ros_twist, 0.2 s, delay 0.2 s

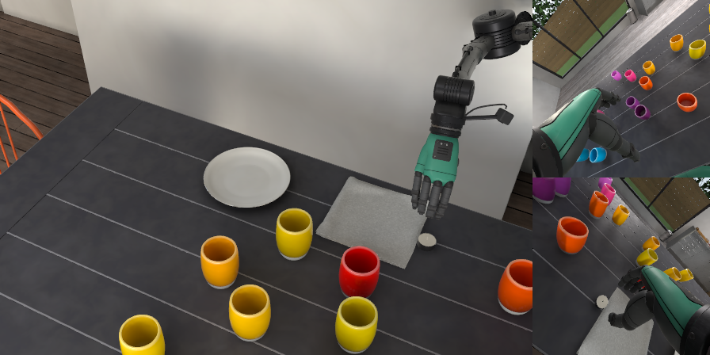R 414 -461 883, -1 0 -100, 98 18 -1, 56, tips 15 12 124, 21 83 126, 4 83 125, -12 84 122, -27 86 109. L 423 -80 1159, 0 0 -100, -100 0 0, 96, tips 15 12 123, 21 -106 124, 4 -106 125, -13 -107 122, -28 -104 102. Camera 1415 -343 1858, -64 -32 -69, -45 89 0

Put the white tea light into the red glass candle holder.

right_twist: {linear: {x: 0.004, y: 0.005, z: -0.123}, angular: {x: 0.00, y: -0.02, z: 0.04}}
right_gripper: {position: 0.058}
right_thumb: {thumb_x: 0.000, thumb_y: 0.000, thumb_z: 0.000}
right_index: {index_x: 0.000, index_y: 0.000, index_z: 0.000}
right_middle: {middle_x: 0.000, middle_y: 0.000, middle_z: 0.000}
right_ring: {ring_x: 0.000, ring_y: 0.000, ring_z: 0.000}
right_little: {little_x: 0.000, little_y: 0.000, little_z: 0.000}
left_twist: {linear: {x: 0.000, y: 0.000, z: 0.000}, angular: {x: 0.00, y: 0.00, z: 0.00}}
left_gripper: {position: 0.096}
left_thumb: {thumb_x: 0.000, thumb_y: 0.000, thumb_z: 0.000}
left_index: {index_x: 0.000, index_y: 0.000, index_z: 0.000}
left_middle: {middle_x: 0.000, middle_y: 0.000, middle_z: 0.000}
left_ring: {ring_x: 0.000, ring_y: 0.000, ring_z: 0.000}
left_little: {little_x: 0.000, little_y: 0.000, little_z: 0.000}
